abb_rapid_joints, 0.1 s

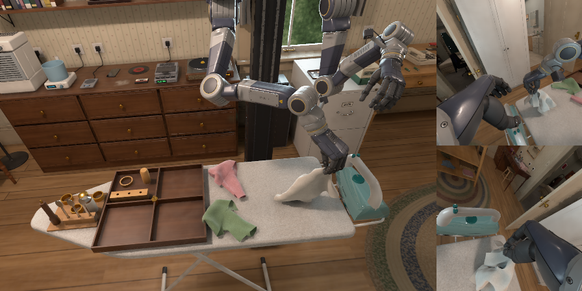R joints 9 52 -64 69 44 -58 2, 561 65 1060, 0 1 -100, 68 73 1, 0, tips 14 40 125, 18 53 126, 4 51 125, -12 47 122, -28 49 110. L joints 10 17 20 123 43 -101 -8, 443 204 1214, 16 -47 -87, -96 11 -24, 59, tips 15 -10 124, 21 -84 125, 4 -84 125, -13 -84 121, -28 -87 109. Torso joints 795. Base. Camera 1123 -302 1649, -77 3 -64, 8 100 -5
T_ROB_R: MoveAbsJ [8.9,51.8,-63.8,68.9,44.3,-58.2,1.9], vmax, fine, tool0;
T_ROB_R: g_MoveTo 0.0;
T_ROB_R: Set_thumb [14.2,39.5,125.0];
T_ROB_R: Set_index [18.4,53.1,126.1];
T_ROB_R: Set_middle [4.3,51.2,125.3];
T_ROB_R: Set_ring [-12.2,46.5,122.0];
T_ROB_R: Set_little [-27.5,48.7,109.5];
T_ROB_L: MoveAbsJ [9.6,17.3,20.3,122.5,43.1,-101.3,-7.6], vmax, fine, tool0;
T_ROB_L: g_MoveTo 59.0;
T_ROB_L: Set_thumb [14.9,-9.8,124.5];
T_ROB_L: Set_index [21.1,-83.8,125.5];
T_ROB_L: Set_middle [3.8,-83.9,125.4];
T_ROB_L: Set_ring [-12.7,-84.2,121.2];
T_ROB_L: Set_little [-27.6,-86.6,108.9];
Set_torso [795.0];
Set_base [0.0,0.0,0.0];

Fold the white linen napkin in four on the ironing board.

T_ROB_R: MoveAbsJ [13.0,49.7,-63.0,76.9,40.6,-61.2,8.1], vmax, fine, tool0;
T_ROB_R: Set_thumb [17.3,63.2,115.4];
T_ROB_R: Set_index [19.3,38.1,120.0];
T_ROB_R: Set_middle [4.7,44.9,122.2];
T_ROB_R: Set_ring [-12.2,47.1,121.9];
T_ROB_L: MoveAbsJ [9.9,16.5,21.4,119.5,45.6,-99.6,-7.8], vmax, fine, tool0;
T_ROB_L: g_MoveTo 87.1;
T_ROB_L: Set_thumb [14.9,5.6,124.5];
T_ROB_L: Set_index [21.1,-97.8,125.5];
T_ROB_L: Set_middle [3.8,-98.9,125.4];
T_ROB_L: Set_ring [-12.7,-97.7,121.2];
T_ROB_L: Set_little [-27.5,-99.4,104.9];
Set_base [0.2,0.0,0.0];
